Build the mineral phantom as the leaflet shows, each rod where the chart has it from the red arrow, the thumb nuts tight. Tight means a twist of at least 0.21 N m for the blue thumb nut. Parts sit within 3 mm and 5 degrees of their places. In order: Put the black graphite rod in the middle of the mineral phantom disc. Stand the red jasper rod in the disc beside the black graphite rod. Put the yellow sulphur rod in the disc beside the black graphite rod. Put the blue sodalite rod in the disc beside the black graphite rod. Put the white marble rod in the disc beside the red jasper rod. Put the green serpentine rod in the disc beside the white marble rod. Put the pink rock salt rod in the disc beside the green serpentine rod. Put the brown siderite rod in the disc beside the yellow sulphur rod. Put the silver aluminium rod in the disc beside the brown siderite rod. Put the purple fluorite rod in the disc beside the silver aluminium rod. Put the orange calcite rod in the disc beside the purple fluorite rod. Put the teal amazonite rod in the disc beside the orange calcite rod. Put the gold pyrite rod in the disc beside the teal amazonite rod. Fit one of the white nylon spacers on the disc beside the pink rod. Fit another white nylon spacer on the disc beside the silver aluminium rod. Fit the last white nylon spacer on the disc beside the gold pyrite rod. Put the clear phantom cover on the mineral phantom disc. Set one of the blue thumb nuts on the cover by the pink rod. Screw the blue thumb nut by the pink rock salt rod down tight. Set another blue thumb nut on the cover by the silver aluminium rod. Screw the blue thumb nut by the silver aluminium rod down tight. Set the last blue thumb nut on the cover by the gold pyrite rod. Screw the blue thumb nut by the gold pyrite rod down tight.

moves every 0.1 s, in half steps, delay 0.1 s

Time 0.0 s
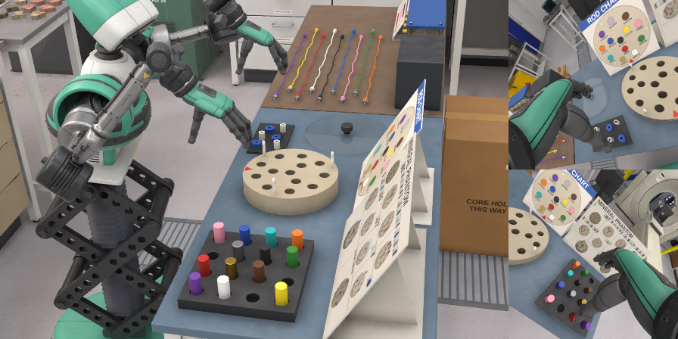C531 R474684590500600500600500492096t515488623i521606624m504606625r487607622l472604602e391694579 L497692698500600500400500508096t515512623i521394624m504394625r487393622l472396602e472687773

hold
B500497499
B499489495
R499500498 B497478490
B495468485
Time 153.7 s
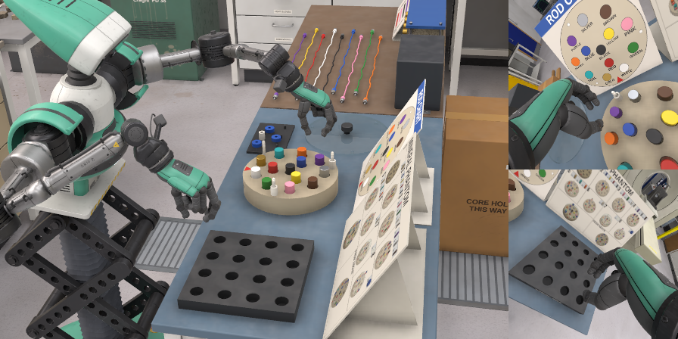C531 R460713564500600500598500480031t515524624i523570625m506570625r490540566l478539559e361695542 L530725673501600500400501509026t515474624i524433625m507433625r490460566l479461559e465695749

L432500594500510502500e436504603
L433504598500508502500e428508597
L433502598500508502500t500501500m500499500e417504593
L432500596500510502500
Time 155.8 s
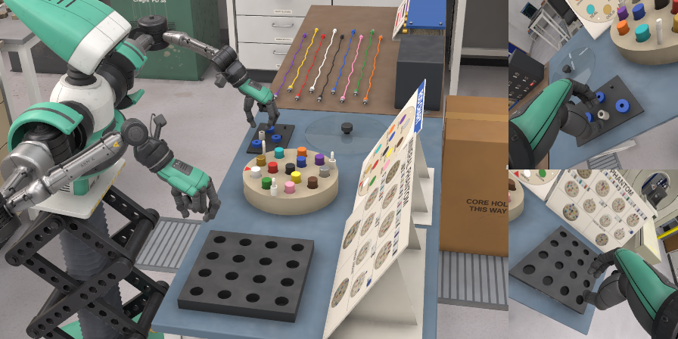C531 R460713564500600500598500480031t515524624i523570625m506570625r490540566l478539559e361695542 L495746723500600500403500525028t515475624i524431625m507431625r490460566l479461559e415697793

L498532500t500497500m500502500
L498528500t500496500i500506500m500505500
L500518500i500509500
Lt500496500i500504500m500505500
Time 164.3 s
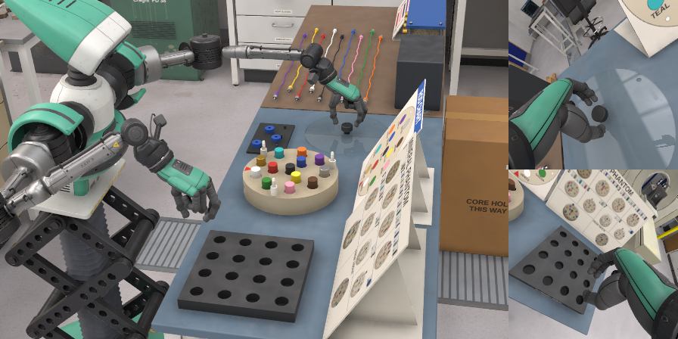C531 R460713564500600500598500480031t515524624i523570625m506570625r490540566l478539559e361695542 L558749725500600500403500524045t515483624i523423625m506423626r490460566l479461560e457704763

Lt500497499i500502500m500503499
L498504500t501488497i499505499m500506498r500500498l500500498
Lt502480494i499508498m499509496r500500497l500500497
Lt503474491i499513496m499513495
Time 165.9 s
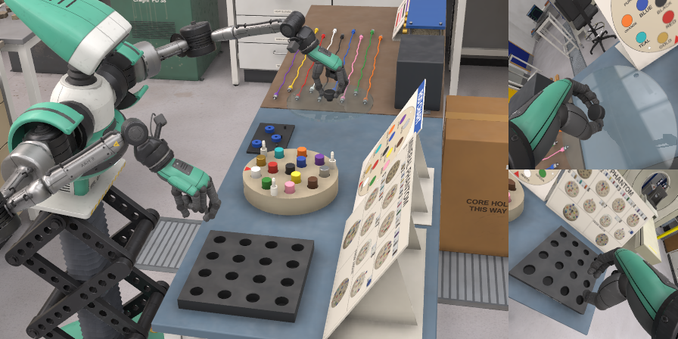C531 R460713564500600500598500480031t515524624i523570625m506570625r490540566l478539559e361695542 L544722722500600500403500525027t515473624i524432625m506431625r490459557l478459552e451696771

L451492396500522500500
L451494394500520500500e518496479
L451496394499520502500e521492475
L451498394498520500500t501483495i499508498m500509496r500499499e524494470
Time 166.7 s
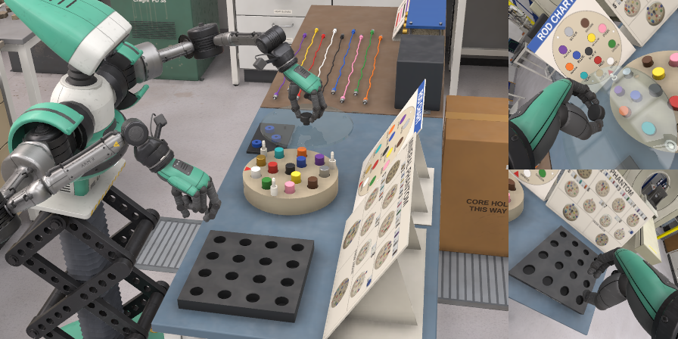C531 R460713564500600500598500480031t515524624i523570625m506570625r490540566l478539559e361695542 L525720682500600500413500550027t515473624i524432625m507431625r490457556l478458551e458695762

L452494400500518500500e527498450
L459500413500516500500e525496449
L468508432500512500500e518498461
L479516454498508500500
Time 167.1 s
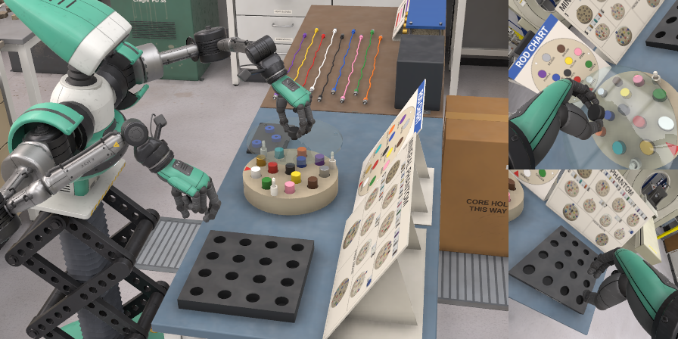C531 R460713564500600500598500480031t515524624i523570625m506570625r490540566l478539559e361695542 L516720662500600500420499560027t515473624i523432625m506431625r490457555l478458551e463694752

L488520476
L496514493
L498506499
hold
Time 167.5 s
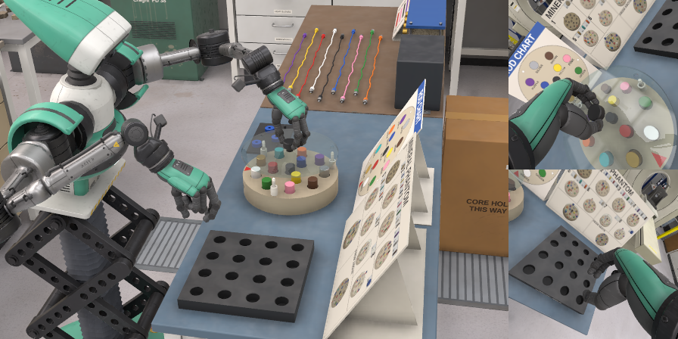C531 R460713564500600500598500480031t515524624i523570625m506570625r490540566l478539559e361695542 L513724656499600500422500563027t515473624i523432625m506431625r490457555l478458551e465695749

L498496500
hold
hold
hold
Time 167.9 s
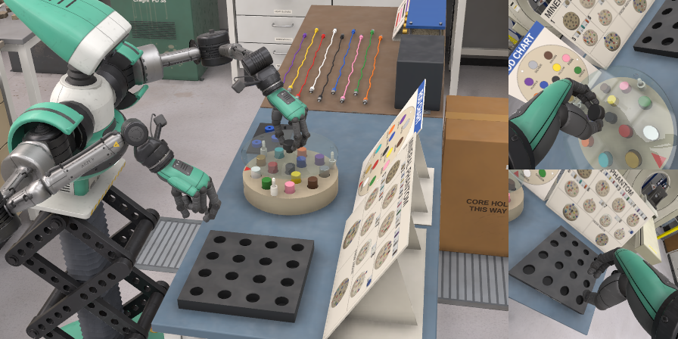C531 R460713564500600500598500480031t515524624i523570625m506570625r490540566l478539559e361695542 L513725656499600500422500563027t515473624i523432625m506431625r490457555l478458551e465695749

L498498500501502498500
L498500499503506495500
L498502499503506495500
L498506500501504498500
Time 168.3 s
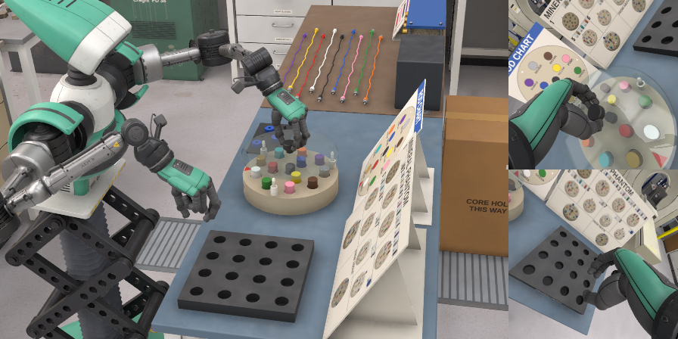C531 R460713564500600500598500480031t515524624i523570625m506570625r490540566l478539559e361695542 L513725656501600501423500564027t515473624i523432625m506431625r490457555l478458551e465695749

L498508500501502498500
L500508500
L500508500
L498508500
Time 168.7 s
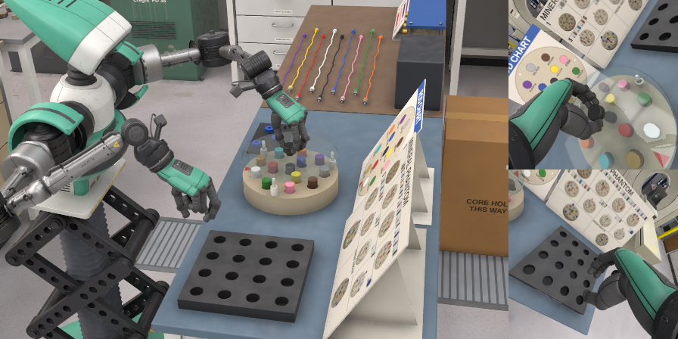C531 R460713564500600500598500480031t515524624i523570625m506570625r490540566l478539559e361695542 L513727656503600502425501566027t515473624i523432625m506431625r490457555l478458551e465696749

L498510500
L498508500t500483495
L498510500
L498508500
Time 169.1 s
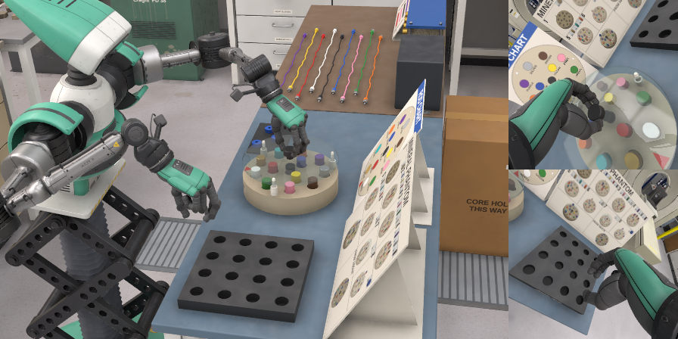C531 R460713564500600500598500480031t515524624i523570625m506570625r490540566l478539559e361695542 L513730656502600502425501566027t515473624i523432625m506431625r490457555l478458551e464697750

L500508500
L500506500
L498506500
L498502500
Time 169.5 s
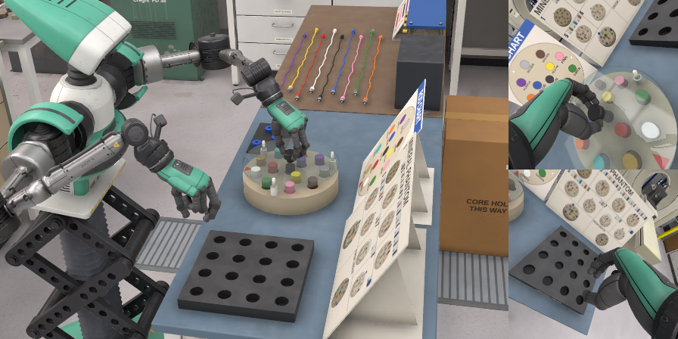C531 R460713564500600500598500480031t515524624i523570625m506570625r490540566l478539559e361695542 L513732656503600502425501566027t515473624i523432625m506431625r490457555l478458551e464698750

L498500500
hold
hold
hold
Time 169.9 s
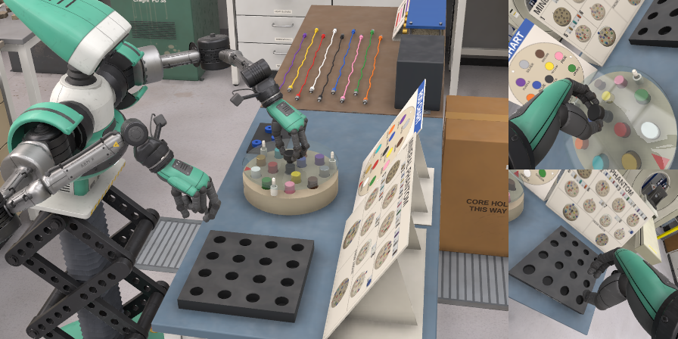C531 R460713564500600500598500480031t515524624i523570625m506570625r490540566l478539559e361695542 L513733656503600502425501566026t514473624i523432625m506431625r490457555l478458551e464699750

L500498500t503483495i499508498m500510497
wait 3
L498502500t502487497i499506499m500507498
L498504500t501496499i500502499m500502499
Lt500502500i500499500m500499500
Lt500503500i500498500m500498500r500500501
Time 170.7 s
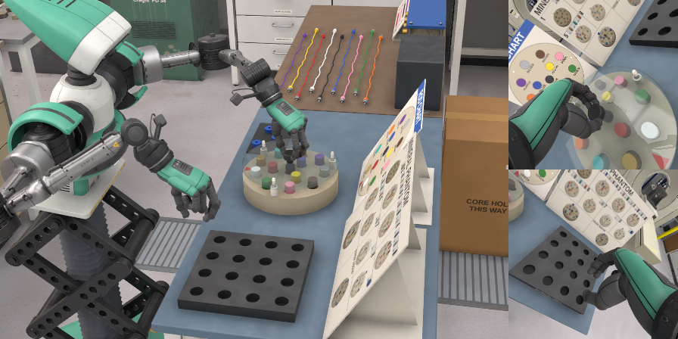C531 R460713564500600500598500480031t515524624i523570625m506570625r490540566l478539559e361695542 L513732656503600502425501566022t514471624i524434625m506433625r490457555l478458551e464699750

Lt500503500i500498500m500497500
L500500500t500503500i500497500m500497500l500500501
L500488500t501507500i500493500m500494500r500502504l501502504
L499470506t501510501i500491501m501492500r500502506l501502505
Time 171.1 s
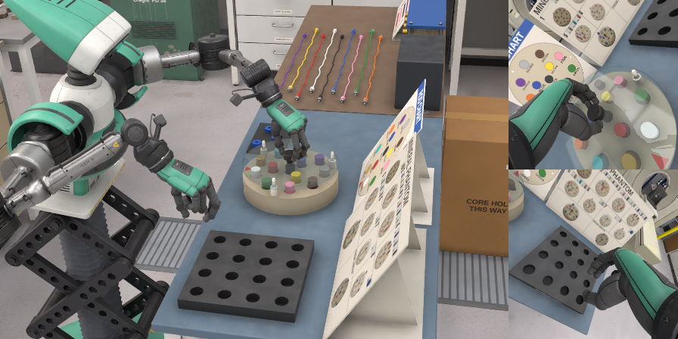C531 R460713564500600500598500480031t515524624i523570625m506570625r490540566l478539559e361695542 L513733656503600502425501566031t513475624i524430625m505429626r490457556l478458551e464699750

L498450525r500502506l500501503
L497442550t501502500i500499500m501499499r500501504l501502503
L493458574498490500500t501501500i500500499m500500499r500500504l501501503
L488480589499480502500t500499500i500501500m500501500r500500502
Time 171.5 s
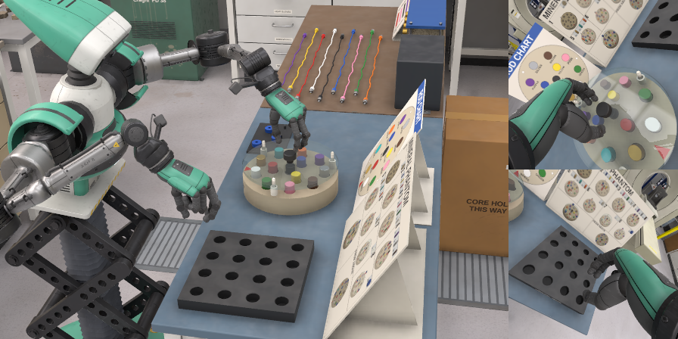C531 R460713564500600500598500480031t515524624i523570625m506570625r490540566l478539559e361695542 L513725660503600502425501566047t514484625i524422626m506422625r490460563l478460556e463696753

L485496602499476502500r500500502e454498575
L484500608499478502500t500499500i500501500m500502500l500500502e444496577
L485502610500480502500t500495500i500502500l500500501
L487498610500480502500t500498500i500502500m500502500l500500501
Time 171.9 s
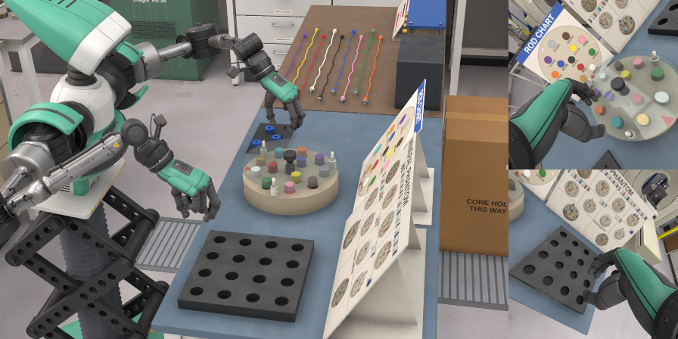C531 R460713564500600500598500480031t515524624i523570625m506570625r490540566l478539559e361695542 L510722679502600500416501554046t515483625i524423626m506423625r490460565l479461559e454696768

L487500612500478502500t500496500i500502500
L487502612499476502500t500499500i500502500m500502500
L488518606499478502500t500496500i500502500
L487538595499482502500t500501500i500501500m500501500
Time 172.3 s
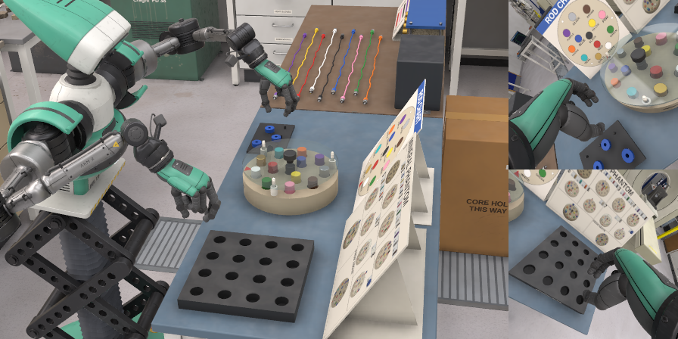C531 R460713564500600500598500480031t515524624i523570625m506570625r490540566l478539559e361695542 L507722701501600500409501541040t515480625i524425625m506425625r490460566l479461559e440696781

L491564574500490502500
L495584550
L500588525
L500578508
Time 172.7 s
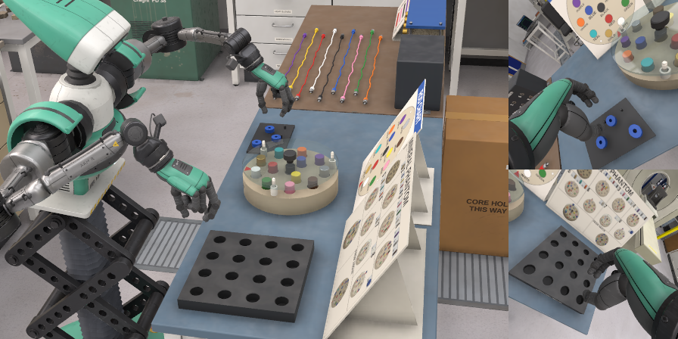C531 R460713564500600500598500480031t515524624i523570625m506570625r490540566l478539559e361695542 L505734717500600499406500533039t515480625i524426625m506426625r490460566l479461559e427698789

L500556500
L500536498
L500516500
L500506500
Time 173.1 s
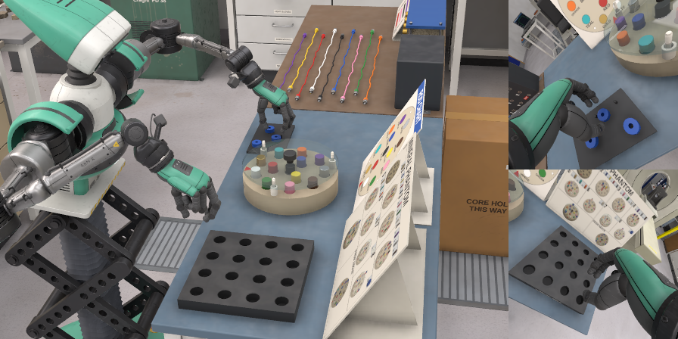C531 R460713564500600500598500480031t515524624i523570625m506570625r490540566l478539559e361695542 L505746718500600500406500533040t515481625i524426625m506426625r490460566l479461559e425699790

hold
hold
hold
L500506498t500499500m500501500
L500516498t500498500i500502500m500502500
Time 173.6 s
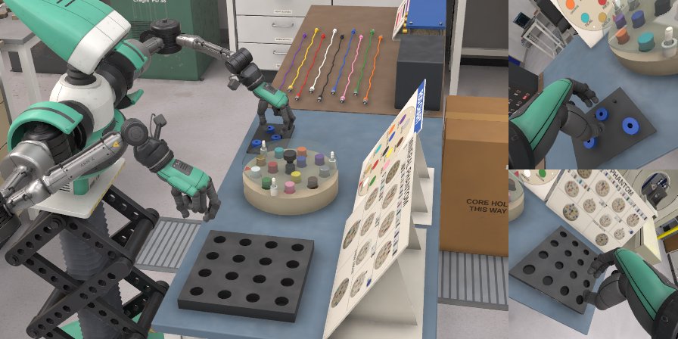C531 R460713564500600500598500480031t515524624i523570625m506570625r490540566l478539559e361695542 L505747718500600500406500533040t515481625i524426625m506426625r490460566l479461559e425699790

L500528500t500495500
L500532500t500498500i500502500m500502500
L500526500t500495500i500505500m500505500
L500516500t500495500i500505500
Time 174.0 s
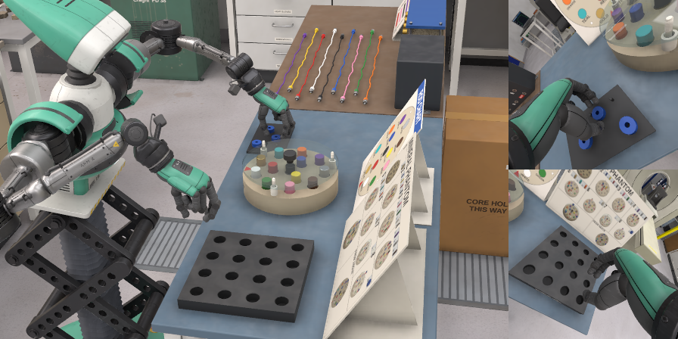C531 R460713564500600500598500480031t515524624i523570625m506570625r490540566l478539559e361695542 L506752718500600500406500533034t515477625i524428625m506428625r490460566l479461559e425700789

L500508502i500505500m500505500
Lt500495500i500505500m500505500
L500500500t500498500i500501500m500501500
Lt501489497i499505498m500504498r500500499l500499499
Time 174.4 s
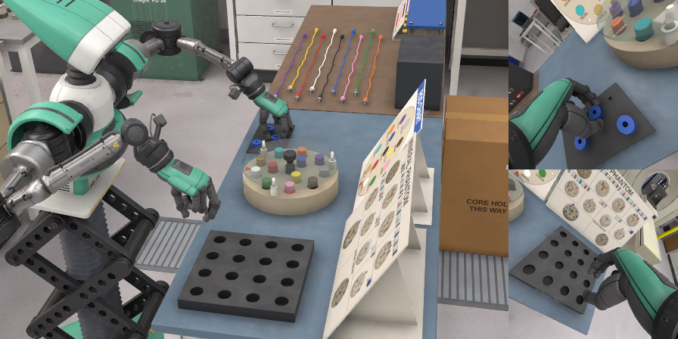C531 R460713564500600500598500480031t515524624i523570625m506570625r490540566l478539559e361695542 L506754718500600500406500533024t515473625i524434626m506433625r490460566l479461559e425700789

Lt502481493i498508497m500507496r500500497l501500497
L500490500m500508497
L500474500t501483495i499509498r500500497l501500497
L500444500t501481494i499511497m499510497r500500497l500500497
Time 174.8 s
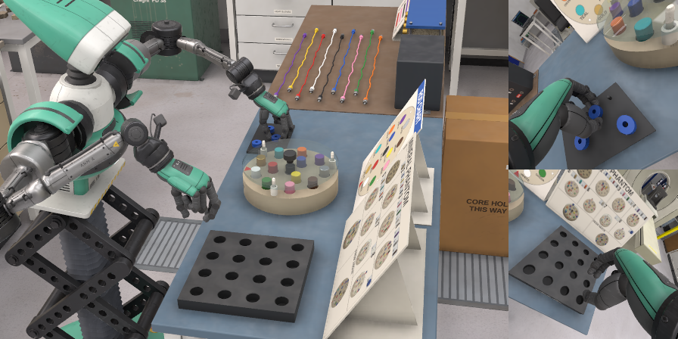C531 R460713564500600500598500480031t515524624i523570625m506570625r490540566l478539559e361695542 L506754718500600500406500533020t515470624i523434625m506434624r490460563l479461557e425700789

L498414500t502481494i499512497
L499394494i498511497r500500497l500500498
L498388484t503483495i498510498m500509497r500500497l500499498
L499400459500502502500t502484495i498509497m500508497e543486482
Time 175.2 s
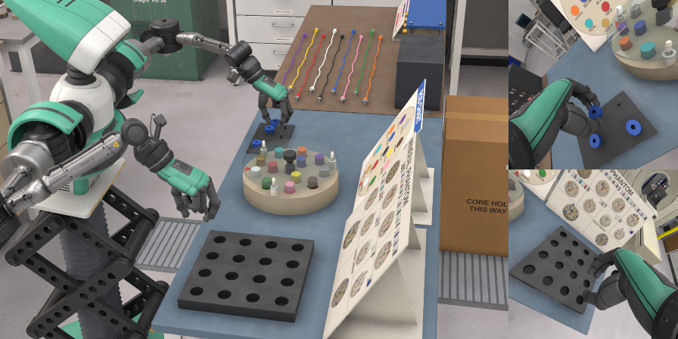C531 R460713564500600500598500480031t515524624i523570625m506570625r490540566l478539559e361695542 L506739718500600500406501533020t514470624i524435625m506435625r491460560l479461554e425698789

L498422429500508502500t502485495i499508497r499499498l500499498
L495450400500514500500t502486496m500507497
L493478384500518500500i499507498m500506498l500499499
L494492380500518500500r500499499l500499499
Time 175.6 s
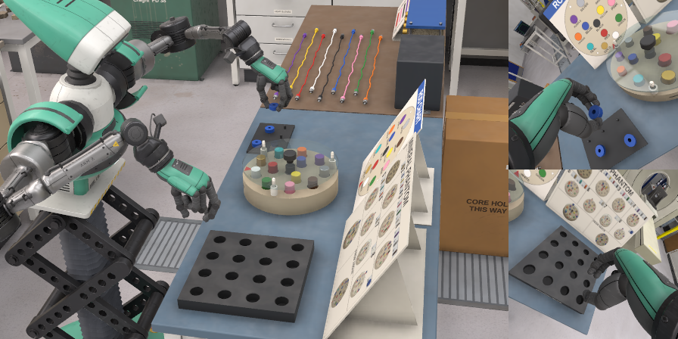C531 R460713564500600500598500480031t515524624i523570625m506570625r490540566l478539559e361695542 L505723705500600500407500538020t515470624i524435625m506435625r490459557l479460552e437696783

L494500380500518500500t502485496m500507498e575494433
L495500382500516500500e569490428
L495500382500516498500t502486496i499508498r500498499l500499500e564492423
L494498380500516498500e560496416
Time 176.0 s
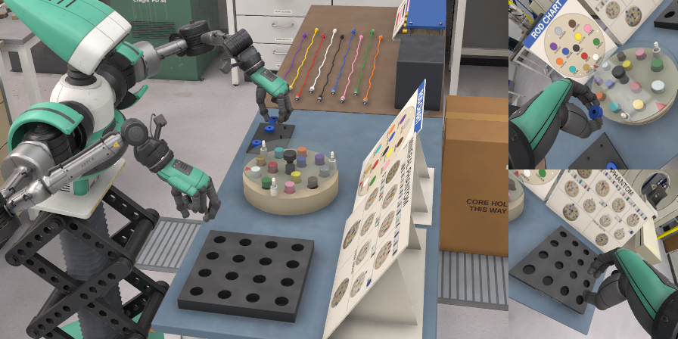C531 R460713564500600500598500480031t515524624i523570625m506570625r490540566l478539559e361695542 L504722681499600500413499549020t515470624i524435625m506435625r490459557l478459551e452695770

L494502378498516499500e554496413
L492502379498516500500
L491500381500516500500t501487496i498507498m500506497
L492498387500518498500
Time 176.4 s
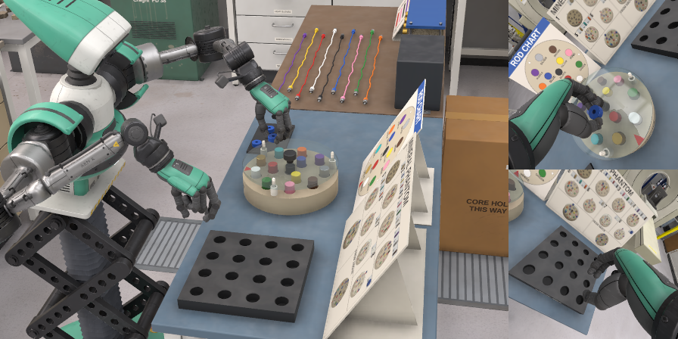C531 R460713564500600500598500480031t515524624i523570625m506570625r490540566l478539559e361695542 L503722657499600500419500558020t515470624i524435625m506435625r490457556l478458551e463694752

L495500392498520499500t501488497
L499514408498516499500t502487497e516500426
L500532430t502486496i499508498m500507498
L500540457
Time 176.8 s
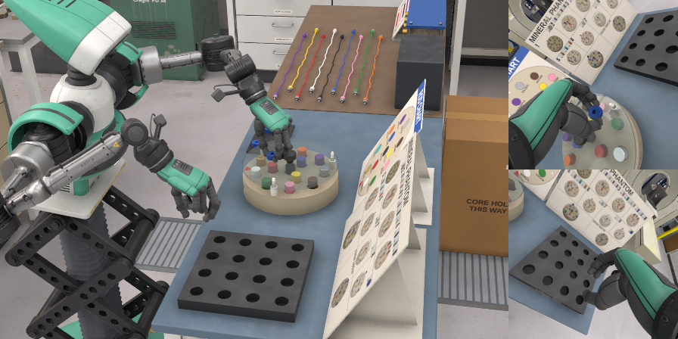C531 R460713564500600500598500480031t515524624i523570625m506570625r490540566l478539559e361695542 L502723636499600500426499568021t515470624i523435625m506435624r490457556l478458551e469694734

L500538482
L499524496
L500512502
Lt501487496i499507498m500506498
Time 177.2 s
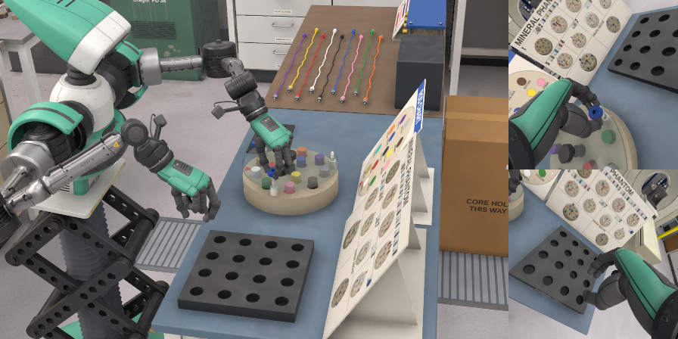C531 R460713564500600500598500480031t515524624i523570625m506570625r490540566l478539559e361695542 L502730630500600500427500568020t515470624i524435625m506435625r490457556l478458551e469696730

Lt501488497
hold
hold
L500504502i499506498
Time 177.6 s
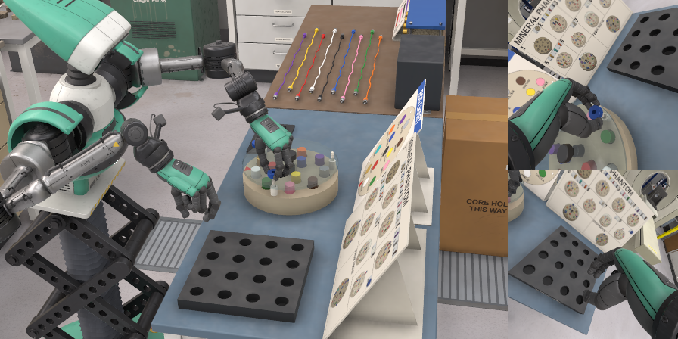C531 R460713564500600500598500480031t515524624i523570625m506570625r490540566l478539559e361695542 L502730630500600500427500568020t515470624i524435625m506435625r490457556l478458551e469697730

L501508504
L500512502
L500512500
L498512500
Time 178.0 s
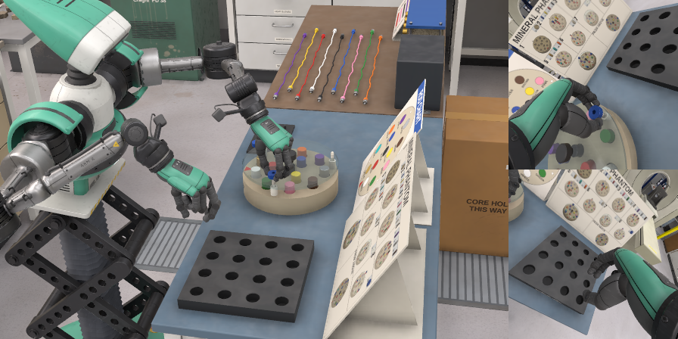C531 R460713564500600500598500480031t515524624i523570625m506570625r490540566l478539559e361695542 L502732630500600500427500568021t515471624i524435625m506435625r490457556l478458551e469697730

L500512500
L500508500
L500506500
hold
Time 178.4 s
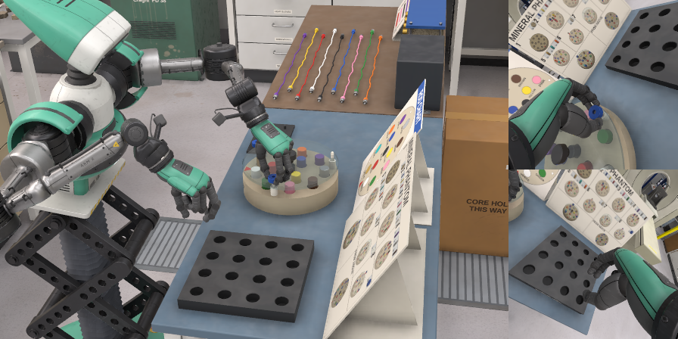C531 R460713564500600500598500480031t515524624i523570625m506570625r490540566l478539559e361695542 L502734630500600500427500568020t515470624i524435625m506435625r490457556l478458551e469699730

hold
L500502502500544502500
L500502502500586502500
L500502502500610500500
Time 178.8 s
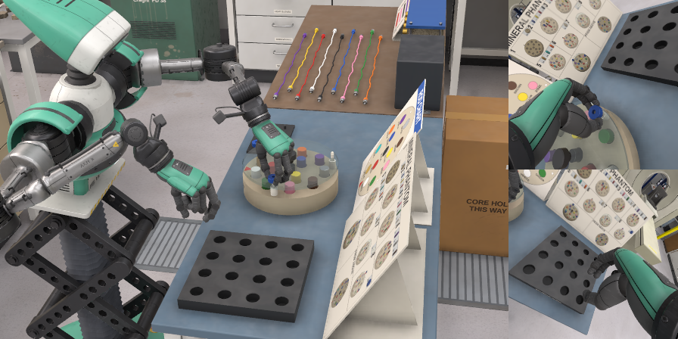C531 R460713564500600500598500480031t515524624i523570625m506570625r490540566l478539559e361695542 L502734630500600500440500580020t515470624i524435625m506435625r490457556l478458551e469699731

L500502500500612500500
L500500500500614500500
L500500500498616500500
L498502499498618500500
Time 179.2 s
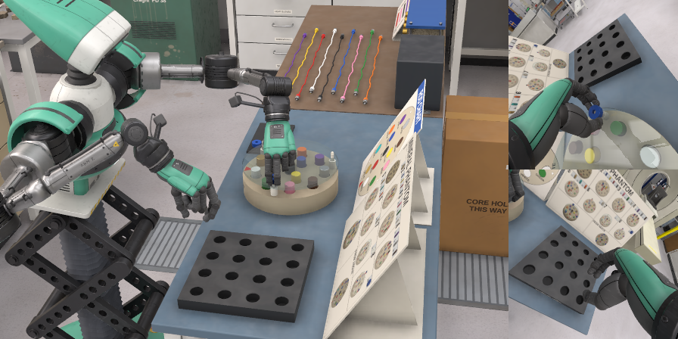C531 R460713564500600500598500480031t515524624i523570625m506570625r490540566l478539559e361695542 L502734630500600501512499599020t515470624i524435625m506435625r490457556l478458551e469704727

L498502499499616502500t500489497m500505498
L498500499500582502500t500495499i500502499m500502499
L498498499500534500500t501500500i500499500m500499500
L498498500501474498500t501500500i500498500m500498500e509502537
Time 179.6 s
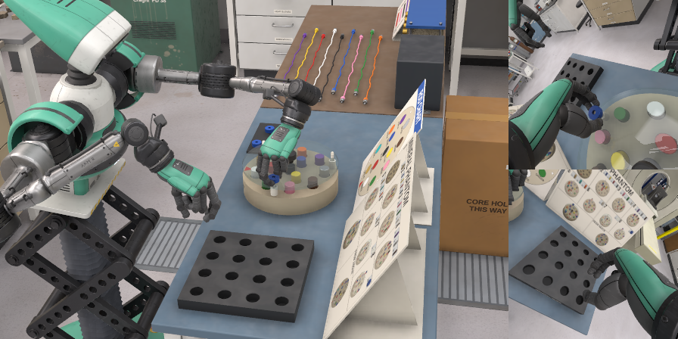C531 R460713564500600500598500480031t515524624i523570625m506570625r490540566l478539559e361695542 L502734630499600500570501571021t515472624i524435625m506435625r490457556l478458551e468702706

L498498500501426498500t500501499i500497500m500497500
L499498502500394500500i500497500m500497500
L498496500498382500500t500502499i500496500m500497500e503506610
L498496500498380500500t500502500i500499500
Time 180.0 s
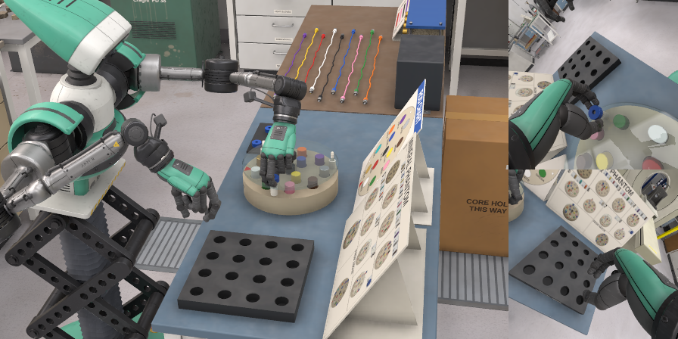C531 R460713564500600500598500480031t515524624i523570625m506570625r490540566l478539559e361695542 L502734630500600501526499596026t515473624i524432625m506432625r490457556l478458551e470704719

L498496499498384499500t500503501i500499501r500502503l501502502
L498498499498386499500r500503504l500501503e497482531
L500498500498384499500r500502506l501502505
L500500500500382498500t500501500i500499500m501499501l500501503
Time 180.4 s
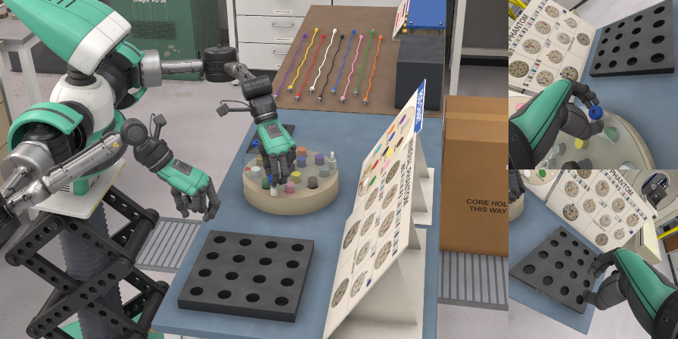C531 R460713564500600500598500480031t515524624i523570625m506570625r490540566l478539559e361695542 L502734630499600500449499586031t515476625i524430626m506430625r490459559l478459553e469701732

L500498498500380498500
L499498496500378500500r500500502l500500502
L501498498502378500500r500500502e498474404
L500500500502378500500t500494500i500505500m500506500r500500504l501501504
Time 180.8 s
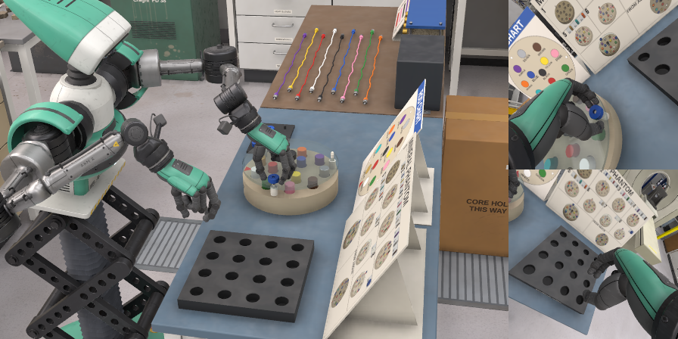C531 R460713564500600500598500480031t515524624i523570625m506570625r490540566l478539559e361695542 L502734630499600499402499521033t515477624i524430625m507429626r490460563l478460557e470697723

L498498500503378497500t500495500e481460392
L498498500504420499500t500495500i500505500m500506500r500500502e480438423
L500494500503508497500t500495500i500505500m500504500e493434506
L500496502500582500500t501492498i499505499m500504498r500500499l500500499
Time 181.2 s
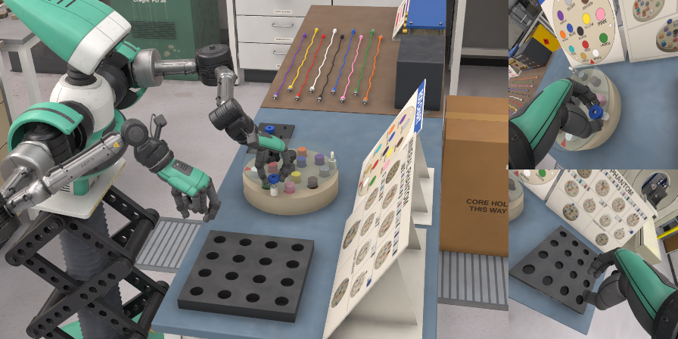C531 R460713564500600500598500480031t515524624i523570625m506570625r490540566l478539559e361695542 L502734630500600500409500458023t515473625i524434626m506435626r490460566l479461560e467689704

L499498504500616500500t502482494i499508497m499508496r500500497l500500497
L500498502500622502500t502480493i498509497m499510495l501500497
L500498500500622500500t500483494m500508496r500500497
L500496500498620500500t500482495i498511497m500509497r500500497l501499497
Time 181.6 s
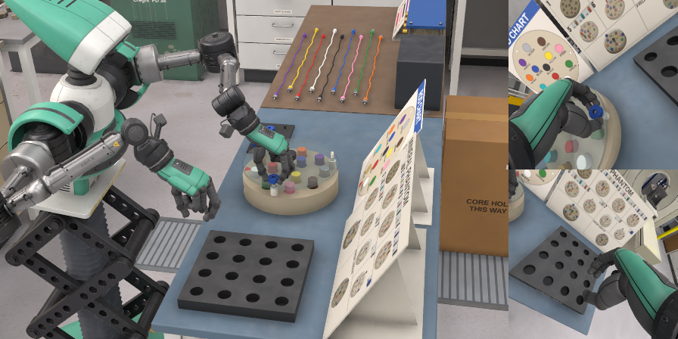C531 R460713564500600500598500480031t515524624i523570625m506570625r490540566l478539559e361695542 L502734630499600501406499533020t516470624i524435625m506436625r490460564l479461557e469687721

L498496500498616500500t500482494
L498496500498612500500m500510497r500500497e499532529
L498496500498610500500r500500497l500500498
L500496498498608500500t501484495i499510497l500500498
